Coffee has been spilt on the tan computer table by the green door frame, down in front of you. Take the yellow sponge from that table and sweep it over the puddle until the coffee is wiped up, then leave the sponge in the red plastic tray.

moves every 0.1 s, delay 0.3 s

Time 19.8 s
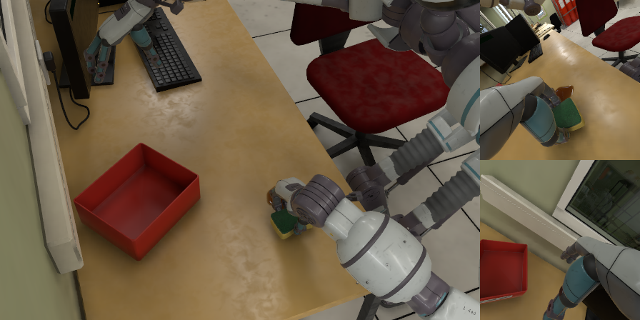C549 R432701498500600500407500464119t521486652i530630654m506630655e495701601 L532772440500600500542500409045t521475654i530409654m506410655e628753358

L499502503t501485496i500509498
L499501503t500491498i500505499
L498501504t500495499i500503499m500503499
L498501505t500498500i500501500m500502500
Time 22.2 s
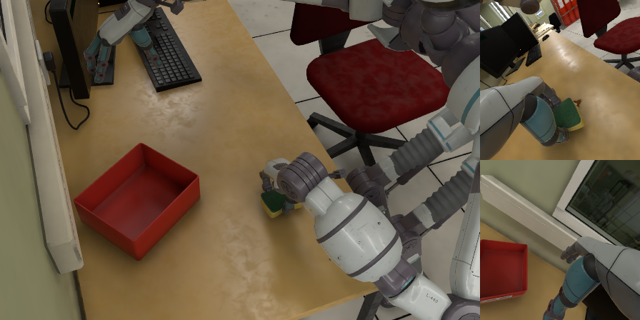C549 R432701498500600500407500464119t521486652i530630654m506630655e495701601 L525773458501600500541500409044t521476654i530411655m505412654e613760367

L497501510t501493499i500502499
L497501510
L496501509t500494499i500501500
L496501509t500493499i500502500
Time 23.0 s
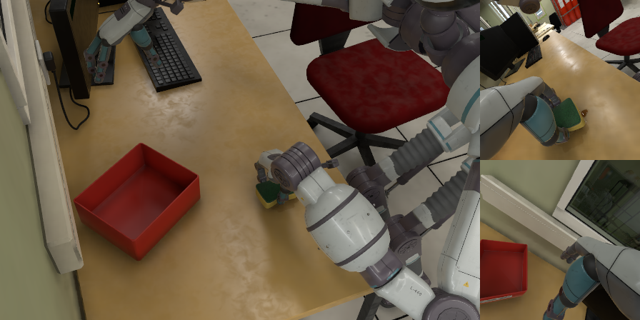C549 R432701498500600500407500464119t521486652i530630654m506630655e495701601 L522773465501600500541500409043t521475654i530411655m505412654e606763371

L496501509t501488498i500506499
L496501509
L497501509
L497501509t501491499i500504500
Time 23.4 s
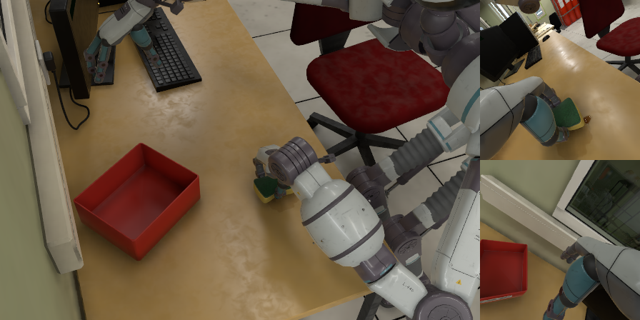C549 R432701498500600500407500464119t521486652i530630654m506630655e495701601 L521773469501600500541500409039t521472653i530413654m506412654e603764374

L496501509t500492499i500503500
L496501510t500494499i500502500m500503500
L496502510t500495499i500501499m500502500
L497502509
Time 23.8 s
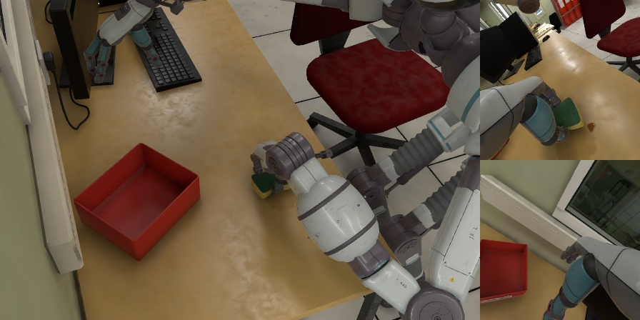C549 R432701498500600500407500464119t521486652i530630654m506630655e495701601 L520773473501600500541500409038t521471653i530413655m505412654e600765376

L497501509t501495500i499500500
L497501509i500502500
L497501506t501490499i500504500
Lt501489498
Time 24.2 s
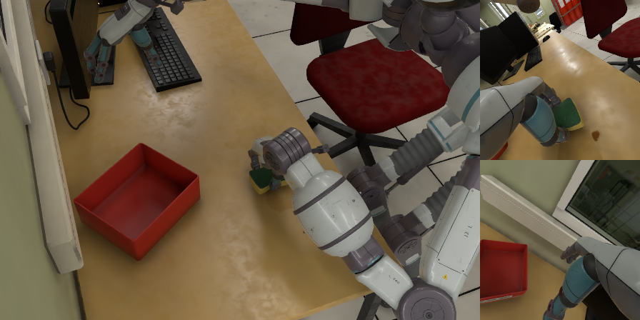C549 R432701498500600500407500464119t521486652i530630654m506630655e495701601 L518773477501600500541500409041t521474653i530412654m505412655e596766379

Lt501491498i500503499
Lt500493499
Lt500495500i500501500
L501501501t500493499i500503500
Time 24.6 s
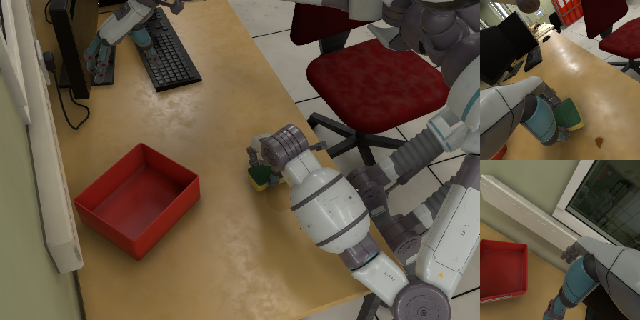C549 R432701498500600500407500464119t521486652i530630654m506630655e495701601 L517773478501600500541500409040t521472653i530412655m505412655e595766380

L503501502t501490498i500505499m501504499
L506501504t501490498i500505499m501503499
L509501504t501492499i500503499
L512501503t500494500
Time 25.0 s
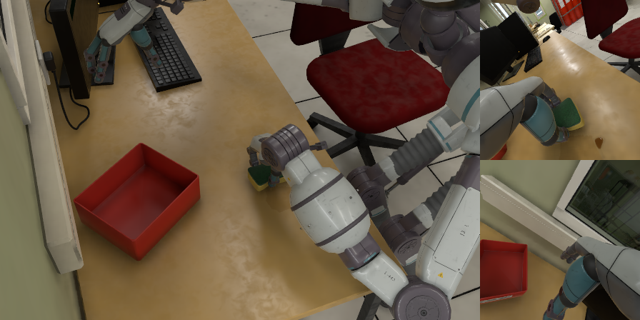C549 R432701498500600500407500464119t521486652i530630654m506630655e495701601 L518773478500600500541500409041t521473653i530412655m505412655e595766380

L512501501
L512501500t501493499
L512501498t501494499i500503500
L511501496t502495499
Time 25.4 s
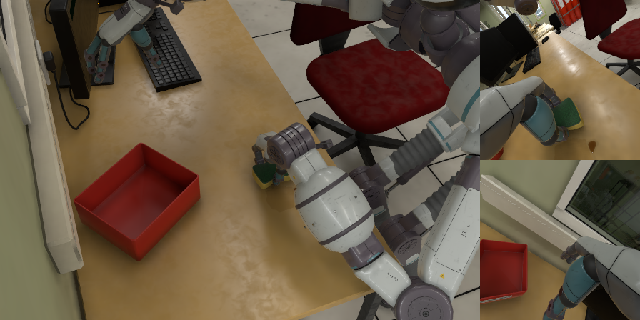C549 R432701498500600500407500464119t521486652i530630654m506630655e495701601 L522773480500600500541500409040t520472654i530412654m506412655e597767379

L510501494t501496499i500502500m500503499
L508501492m500502500
L507501491500500500500
L506501490t501492499i500504499m500504499
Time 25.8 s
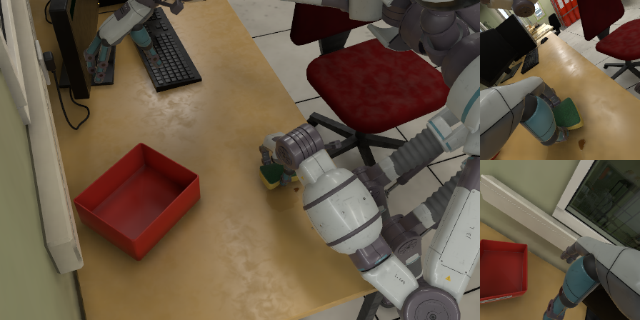C549 R432701498500600500407500464119t521486652i530630654m506630655e495701601 L527773478500600500541500409041t521472653i530411655m506411655e601767377

L505501490t501490499i500506499
L503501490m500505499
L503501490
L503501490t501494499
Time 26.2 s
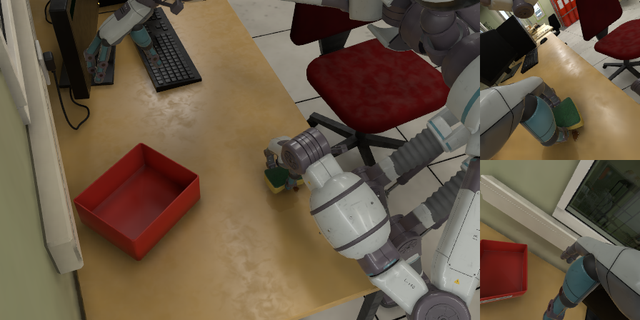C549 R432701498500600500407500464119t521486652i530630654m506630655e495701602 L529773475500600500541500409040t521471653i530411654m506411655e605766374

L503501490t500496499i500503500m500504499
L503501490t500497499m500503499
L503501490i500502500
L503501489t500497500
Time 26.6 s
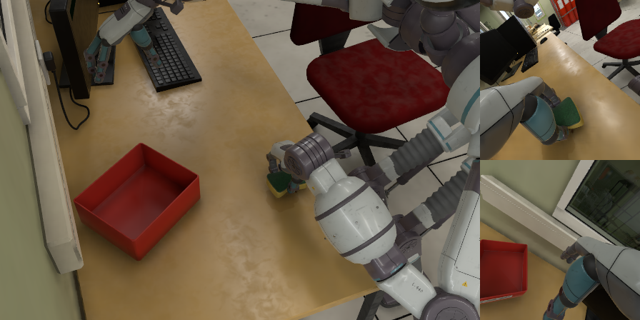C549 R432701498500600500407500464119t521486652i530630654m506630655e495701602 L531773471500600500541500409039t521470653i530411655m506411655e609765372

L503501490
L504501490t501494499i500504499
L504501490
L503501490
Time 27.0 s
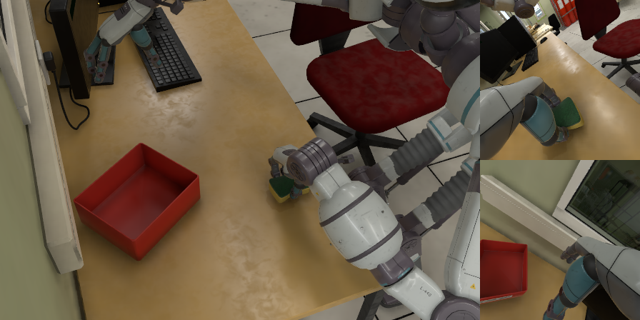C549 R432701498500600500407500464119t521486652i530630654m506630655e495701602 L532773467500600500541500409042t521473654i530410655m506411655e612763369

L503501490t500493499
L503501490t500491499i500506499m500505499
L503501490t501490499
L503501490
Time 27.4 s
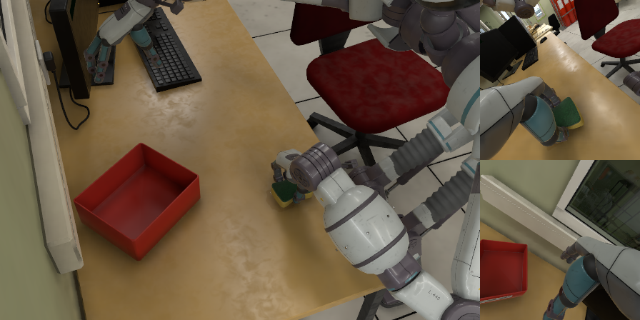C549 R432701498500600500407500464119t521486652i530630654m506630655e495701601 L533773464500600500541500409041t521472653i530411655m506411655e616762367

L503501490t500493499i500505499m500504499
L503501490t500496499i500503500m500503499
L503501490t500497499
L504501490t500497500i500502500
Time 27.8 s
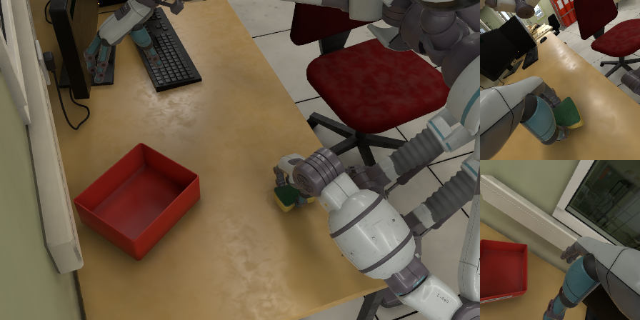C549 R432701498500600500407500464119t521486652i530630654m506630655e495701601 L535773460500600500541500409037t522469653i530412654m506412655e619760365

L504501490t500497500
L503501489m500503500
L503501489i500502500
L503501490t500496499
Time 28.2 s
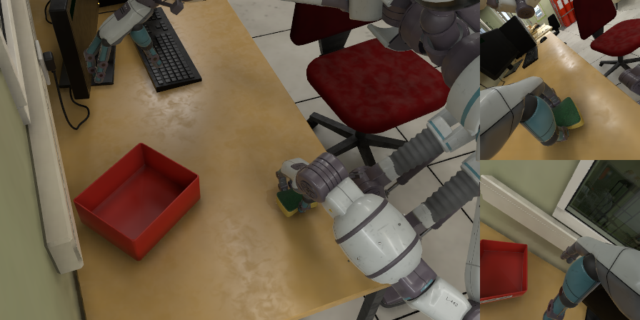C549 R432701498500600500407500464119t521486652i530630654m506630655e495701602 L536773456500600500541500409041t521472654i530411655m506411655e623758363

L503501490t500496499m500503499
L503501490
L503501490
L503501490t501493499i500504499m500504499
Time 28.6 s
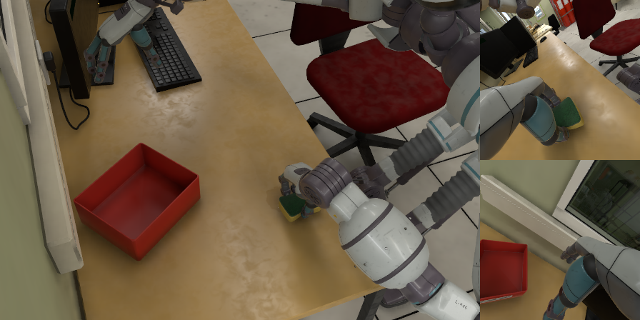C549 R432701498500600500407500464119t521486652i530630654m506630655e495701601 L538772452500600500541500409043t521473654i530410655m506410655e627756360

L503501489t501492499i500505499
L503501489t501490499i500506499m500505499
L503501490t501489499i500506499
L503501491
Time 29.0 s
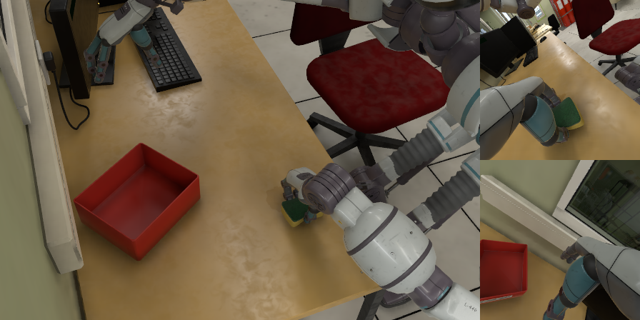C549 R432701498500600500407500464119t521486652i530630654m506630655e495701602 L539773448500600500541500409042t521473653i530410655m506410655e631754359

L502501494t500493499i500505499
Lt500496499i500503499m500504499
Lt500497499m500503499
Lt500497499i500502500
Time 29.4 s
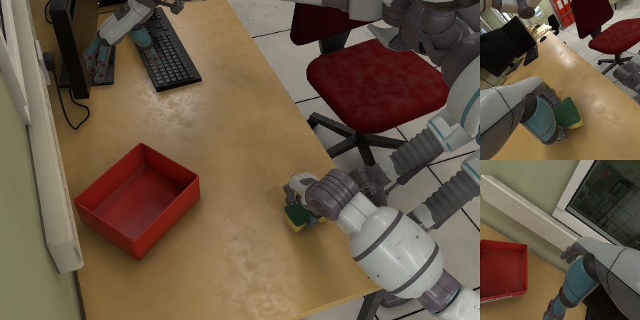C549 R432701498500600500407500464119t521486652i530630654m506630655e495701602 L540773445500600500541500409038t522469654i530411655m506411655e634752357

Lt500497499
L499501499t500494499i500504500
L496501501t501492499m500504499
L493502502t501490499i500506499m500505499
